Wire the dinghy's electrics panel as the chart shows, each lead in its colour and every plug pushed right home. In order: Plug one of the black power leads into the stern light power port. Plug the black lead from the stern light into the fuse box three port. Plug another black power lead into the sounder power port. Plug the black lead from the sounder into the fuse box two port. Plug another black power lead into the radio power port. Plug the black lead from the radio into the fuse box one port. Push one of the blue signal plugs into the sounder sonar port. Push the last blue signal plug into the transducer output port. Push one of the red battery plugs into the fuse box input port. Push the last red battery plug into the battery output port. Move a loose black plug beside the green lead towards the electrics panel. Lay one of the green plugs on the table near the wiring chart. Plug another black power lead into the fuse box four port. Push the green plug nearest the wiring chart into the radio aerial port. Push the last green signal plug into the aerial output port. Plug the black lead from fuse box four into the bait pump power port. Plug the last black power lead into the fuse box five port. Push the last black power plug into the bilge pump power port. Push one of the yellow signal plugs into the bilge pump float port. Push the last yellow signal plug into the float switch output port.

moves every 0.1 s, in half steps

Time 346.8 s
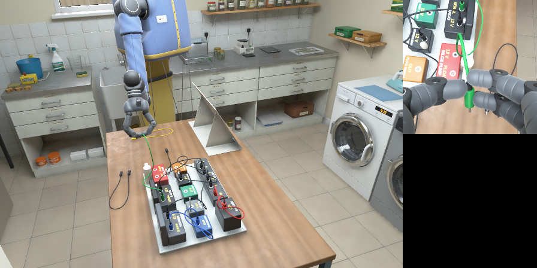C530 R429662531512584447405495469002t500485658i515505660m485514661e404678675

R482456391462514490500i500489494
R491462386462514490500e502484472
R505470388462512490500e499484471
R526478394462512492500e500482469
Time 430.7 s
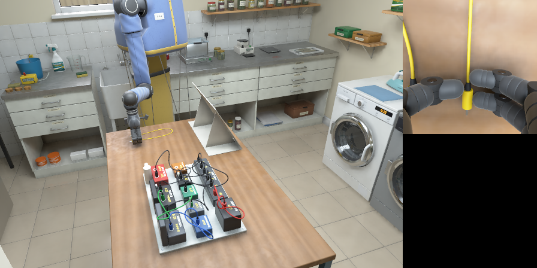C530 R402718617501600497529496404007t500482658i515509660m485514660e397690744

Rt500513494i500493495m500489495
Rt500513493i500491494m500488494
Rt500512494
Ri500492496
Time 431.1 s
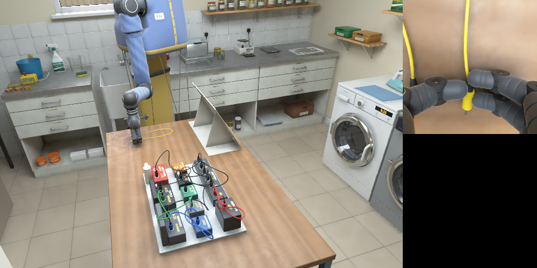C530 R402718617501600497529496404001t500486657i515506658m485513660e397690744

Rt500510495i500494497m500489495
Rt500506497i500496498m500491496
Rt500504499i500498499m500493498
hold
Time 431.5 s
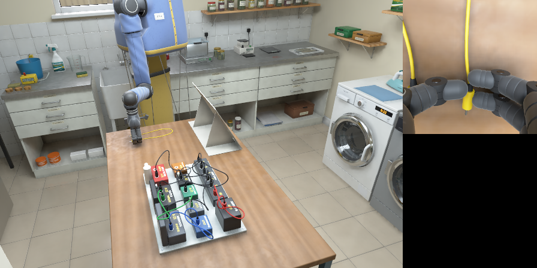C530 R402718617501600497529496404002t500486657i515507659m485513660e397690744

hold
Rt500505498i500496498m500492497
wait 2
R499482503497500499500t500506497m500492496
R500466500492502497500t500508496i500494496m500491495
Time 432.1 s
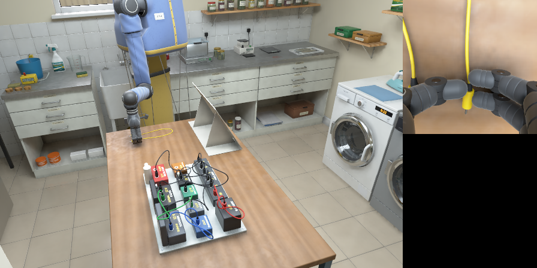C530 R402717617501600496529496404002t500485658i515507660m485513661e397690744

R508456489483512497500t500506497i500496497m500492496
R513452476477522498500i500496498
R515450466474530497500t500506497i500496498
R518448460471534494500t500508496i500495497m500490495
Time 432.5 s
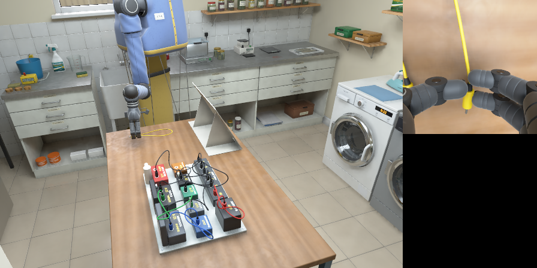C530 R405707612501598480514480403002t500486658i515507660m485513661e391690745

R518444455467536492500t500509495i500494496m500489494
R516446456468536489500t500510495i500493496m500488494
R516446456467534487500t500511494i500492495m500487493
R518448455469532486500t500513493i500491495m500486493
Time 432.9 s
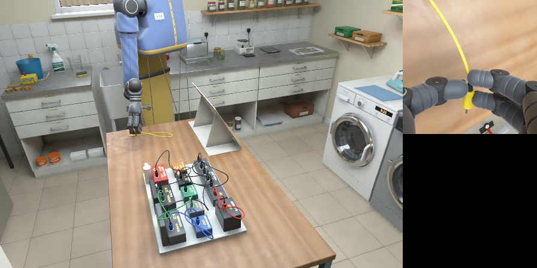C530 R408696601499591458486458410001t500486658i515506659m485513661e370689741

R517452454470530484500
R517458454473528482500
R518460455475528481500t500513492i500492495m500485492
R523458451474528479500
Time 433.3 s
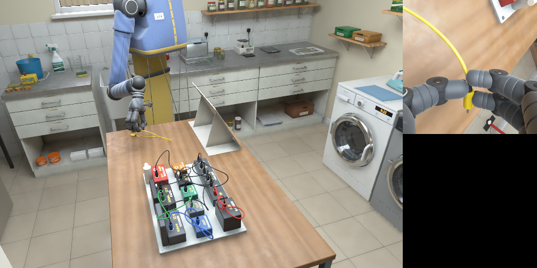C530 R412686590497581441461445426000t500487658i515505659m485513661e346682728

R524458448472528476500
R526456443471530472500e430444416
R529450437467532469500e442436404
R531448431465532466500e464434400
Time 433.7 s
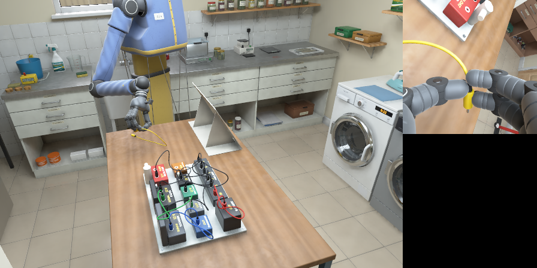C530 R417677576496567426435442451000t500487658i515504659m485513661e328667707

R532446429463532460500e494446410
R533444426462532459500e533474430
R535448425465532459500e573502449
R540452423466534459500e601518461
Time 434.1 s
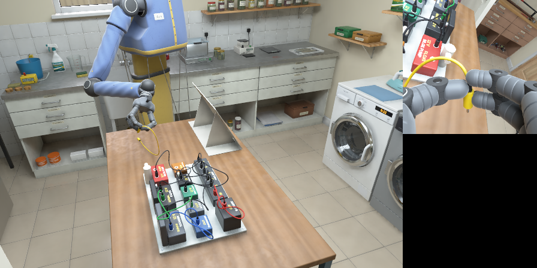C530 R424666558492546412411457485000t500487658i515504659m485513661e333659688

R545458420467534460500e625524468
R548462416467534460500e641522469
R550464415469532460500e644516472
R550472420469532464500e649504472
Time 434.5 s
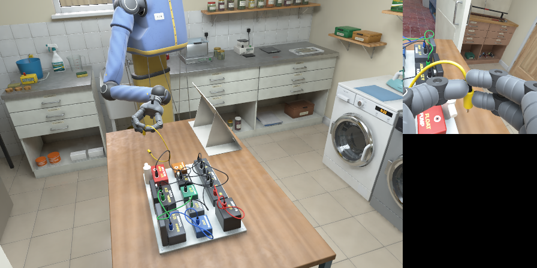C530 R433657538480528406402487517000t500487658i515504659m485513661e362663681

R543498437471536481500e657492470
R534524456476536496500
R525550479484528503500
R513568498492518506500e593500512
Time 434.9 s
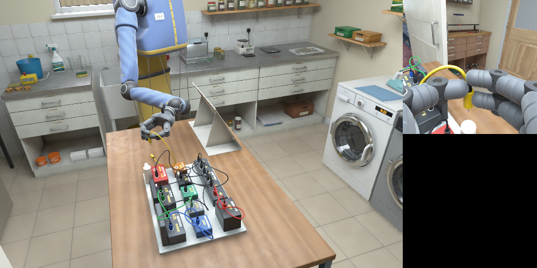C530 R440661527459514410409500541000t500487658i515504659m485513661e392661675

R504576507e567514527
R503574510501502502500
R502566508
R502550504
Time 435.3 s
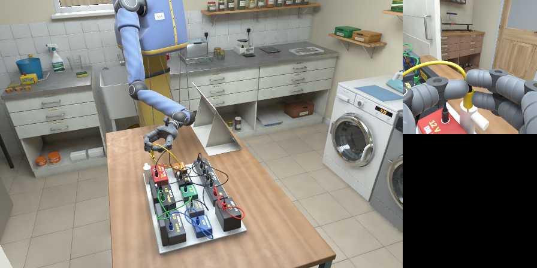C530 R440677528455512411411498545000t500487658i515504659m485513661e401664681

R503542501
R501538502
R499534503
R499528503e509496496
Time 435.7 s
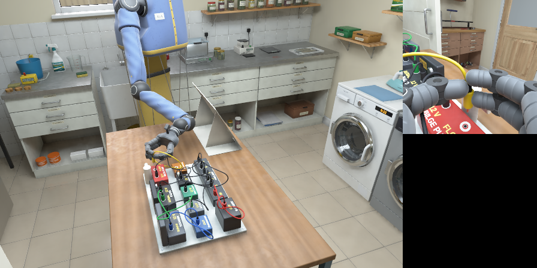C530 R440687527456512411410498545000t500487658i515504659m485513661e404664682

R499514503
R499502503
hold
hold
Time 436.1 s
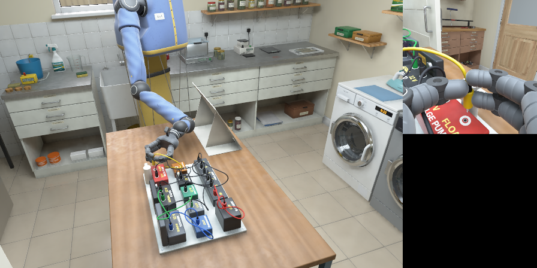C530 R440689527456512411410498544000t500487658i515504659m485513661e403664682

hold
hold
hold
hold
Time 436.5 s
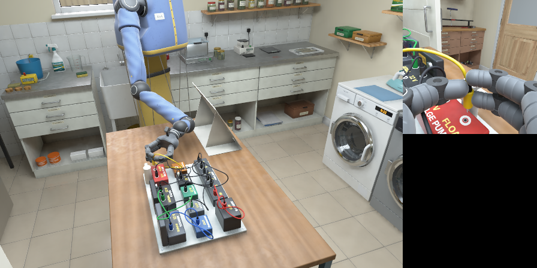C530 R440689527456512411410498544000t500487658i515504659m485513661e403664682

hold
hold
hold
R503504505501500497500
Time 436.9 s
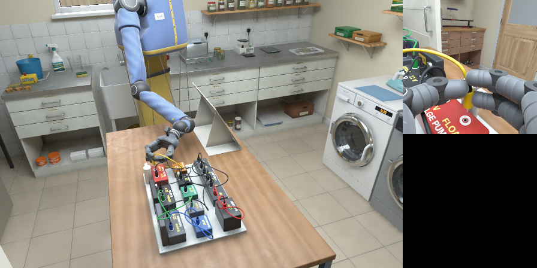C530 R440689527456512411410498544000t500487658i515504659m485513661e403664682

R506512508504502494500
R503512505504502494500
R500506500
R497504499
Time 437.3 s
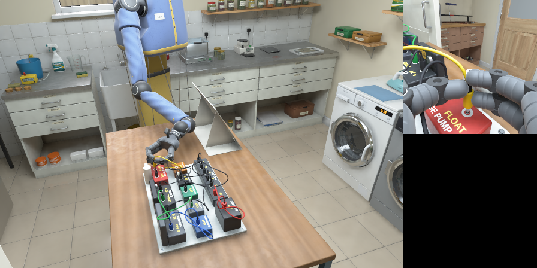C530 R441692528455516412411501545000t500487658i515504659m485513661e405664683

R498504501
R499506503502500499500
R501508502
R500510504
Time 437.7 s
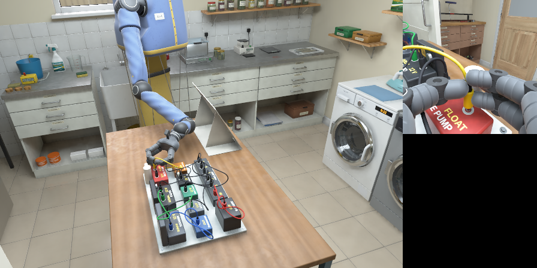C530 R440694527455516412411501545000t500487658i515504659m485513661e406664683

R500510504
R499510503502500499500
R499512503
R500512504
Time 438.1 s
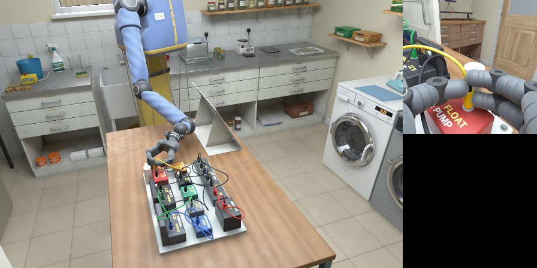C530 R440696527456517412411501545000t500487658i515504659m485513661e407664683

hold
hold
hold
R500500504m500485493
R500498504t500508494i500497497m500490495
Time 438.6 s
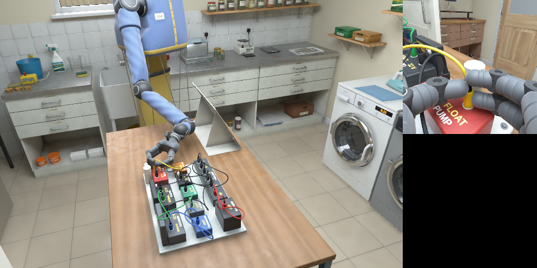C530 R440696527456518412411501545000t500487658i515504659m485513661e407664683

Rt500499499i500507500m500500498
R501496506t500493501i500514501m500506499
R505486515t500492501i500514501m500507499
R512474525t500493501i500511501m500507500
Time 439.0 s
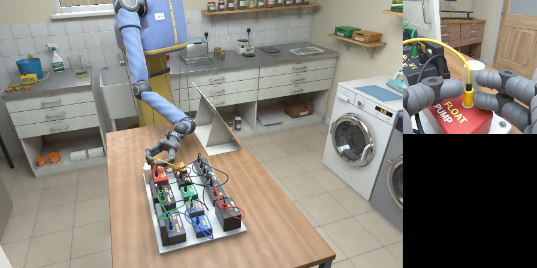C530 R441695529456518412411501545015t500480659i515517659m485518660e406665684

R516456532t500495500i500505501m500503500e488504503
R513442536502498499500t500498500i500501501e478506504
R501440538507488496500t500501500e444518514
R493442539514480493500i500499500e411524523
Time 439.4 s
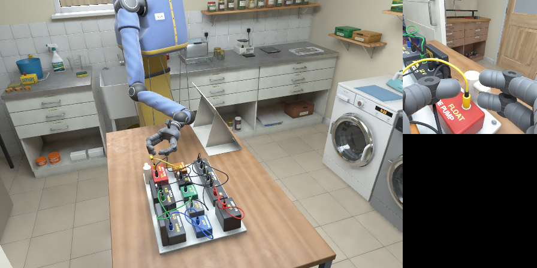C530 R443684536462523410408501539019t500478659i515520660m485520660e398668687

R481452543521470492500e381526529
R476458543522460489500e357524536
R475466545524458490500e357518541
R478476551528462493500e385512543
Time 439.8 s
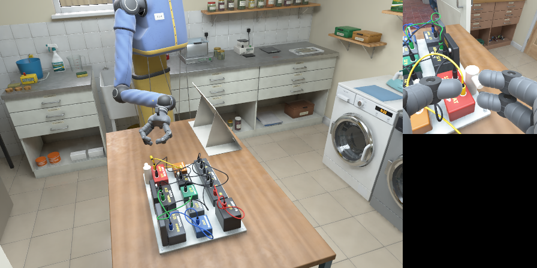C530 R439677546489541409401503514018t500479659i515519660m485520660e370673695

R481484552531468496500e442524564
R482494558540472500500e509540578
R480506563548474503500
R478514564554476505500
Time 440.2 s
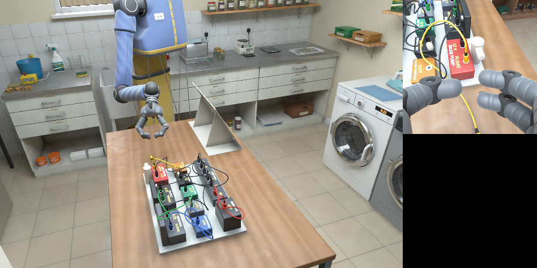C530 R436678558505567426400502494018t500479659i515519660m485520660e368679708

R475520563556476506500
R479528562555476508500
R480540554554478511500
R478548542552478515500
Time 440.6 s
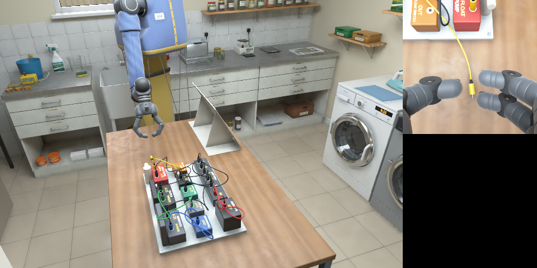C530 R431686571510591460403501477018t500479659i515519660m485520660e393682713

R479556535552478519500
R478554528547480519500
R482544522538484515500
R489530519525490510500
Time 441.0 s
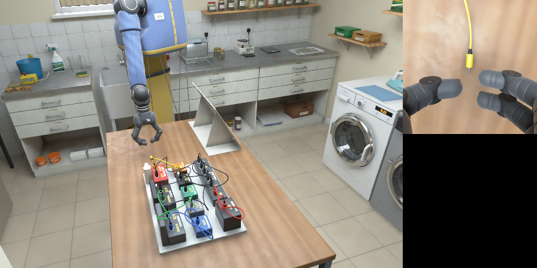C530 R427698577503599490407499463018t500479659i515519660m485520660e396678704

R495510509512496505500
hold
hold
R505518488503502501500t500496500i500504500m500504500
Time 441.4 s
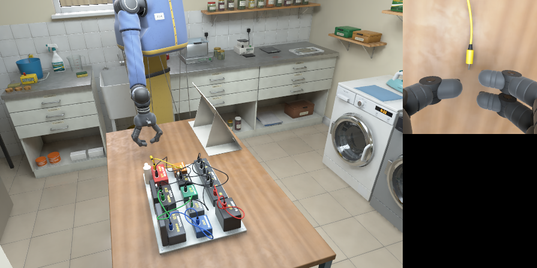C530 R427699577501600493407499463018t500479659i515519660m485520660e396677702

R512538474505502502500
R515550466507504501500
R516552465507504501500
R511546477504502500500
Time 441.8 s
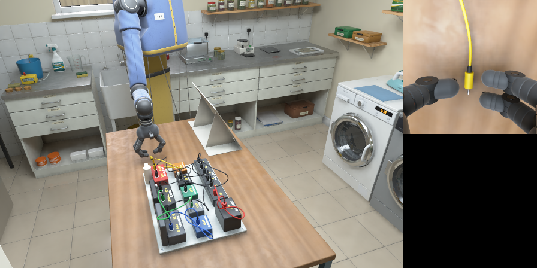C530 R430711569500600500406500465026t500475659i515523660m485524660e398673695

R505534488500502500500
R501530497
R499524503
R499514503500500500500
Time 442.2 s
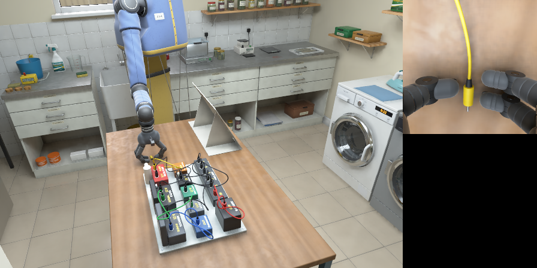C530 R430718568500600500406500466025t500475659i515523660m485524660e399673694

hold
hold
hold
R501492502
R502488499
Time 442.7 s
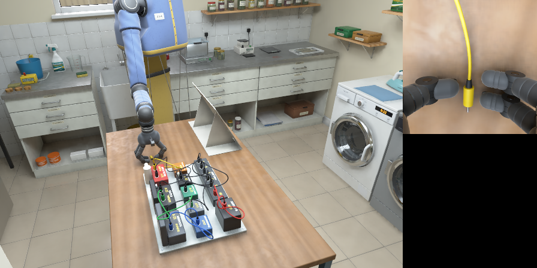C530 R430718568500600500406500466026t500475659i515523660m485524660e399673694

R502494499
R500502500
R501502502
hold
hold
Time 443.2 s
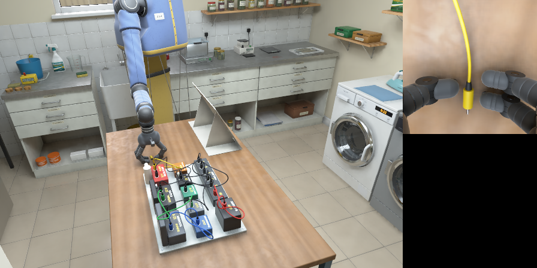C530 R430718568500600500406500466025t500475659i515523660m485524660e399672693

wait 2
Rt500507500i500495500m500495500
hold
R499498503
Rt500503500i500495500m500495500
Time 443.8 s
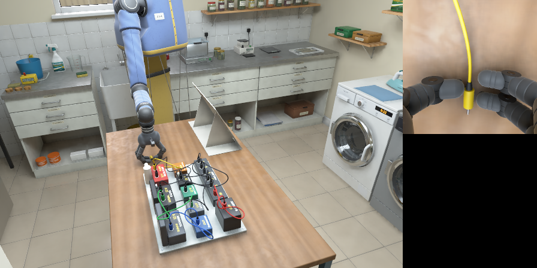C530 R430718568500600500406500466014t500482658i515519660m485519660e399672693

Rt500502500i500495500m500495500
Rt500502500
Rt500503500i500495500m500495500
Rt500498500i500495500m500501500
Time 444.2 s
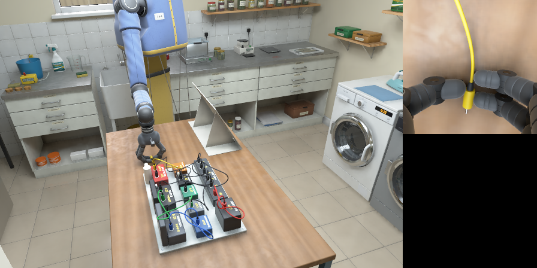C530 R430718568500600500406500466008t500484659i515513660m485515660e399672693

Rm500501500
Ri500495500
Ri500495500
hold
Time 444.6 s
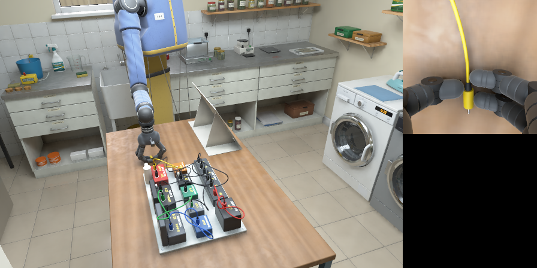C530 R430718567500600500406500466008t500481658i515508660m485516660e399672693

Ri500495500
Ri500495500
Rt500503499i500499499m500498499
Rt500509496i500496497m500494497
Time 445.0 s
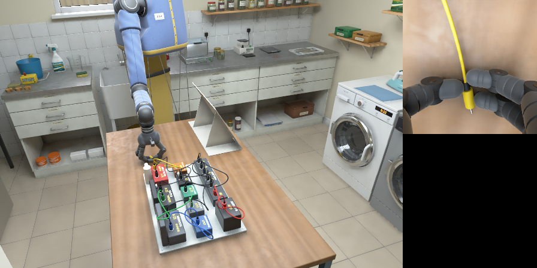C530 R430718568500600500406500466006t500481658i515505660m485516660e399672693

Rt500514493i500493494m500490495
Ri500492495
Rt500508496i500494497m500492497
hold
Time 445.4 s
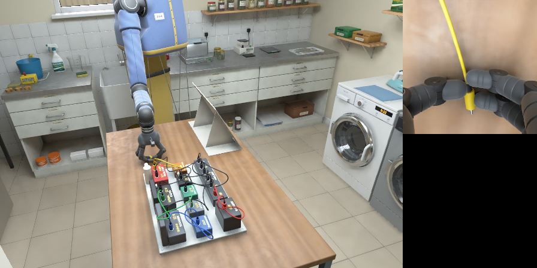C530 R430718568500600500406500466002t500485657i515504659m485516659e399672693

hold
Ri500494497m500491497
hold
R499498503
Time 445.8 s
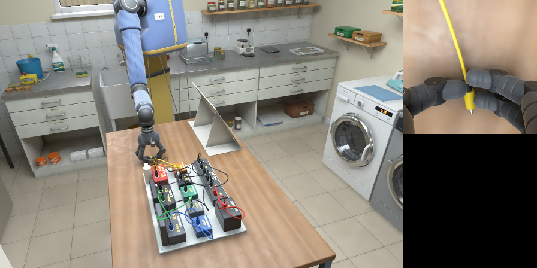C530 R430718567500600500406500466002t500485657i515504659m485515660e399672693

Rt500509496i500493496m500490496
Rt500511495i500492496m500489495
Rt500512494i500491495m500488495
Rt500513493i500490494m500488494
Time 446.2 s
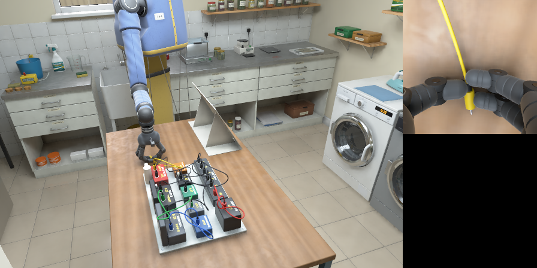C530 R430718567500600500406500466001t500486657i515504659m485515660e399672693

hold
Rm500487494
hold
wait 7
R506476508497500499500
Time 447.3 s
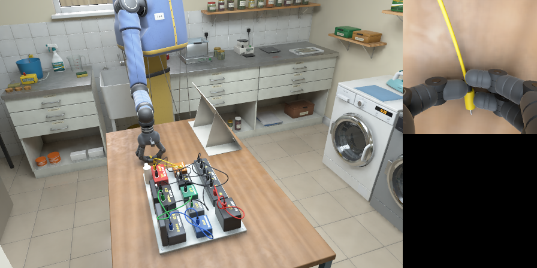C530 R430718568500600500406500466001t500486657i515504659m485515660e399672693

R515452513493502499500
R535436525485502501500t500509495i500492496m500490496
R553430536479504502500
R564424535473506500500
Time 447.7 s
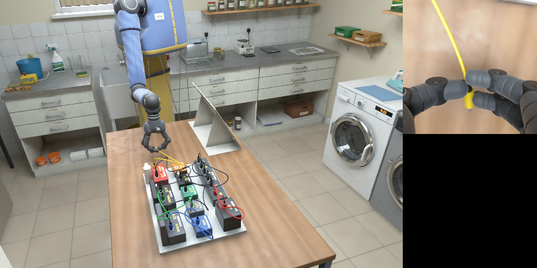C530 R439704573499599487405495469000t500486658i515504660m485514660e397675698

R564420526469506495500t500511494i500491495m500489495
R563414511466506490500t500513493i500490494m500488494
R563406496463508485500m500487493
R559400480463508478500i500489493
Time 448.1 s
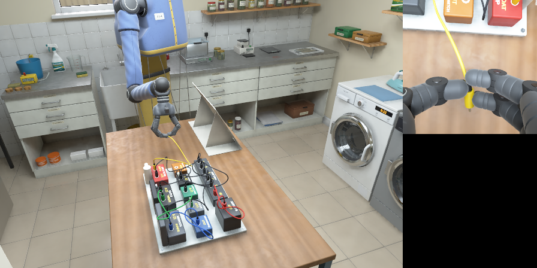C530 R453685573505592461403495475000t500486658i515503660m485514661e391677702

R553400467461508475500t500513492
R545406456458508474500
R541410447455510473500e503502505
R532416433455512471500
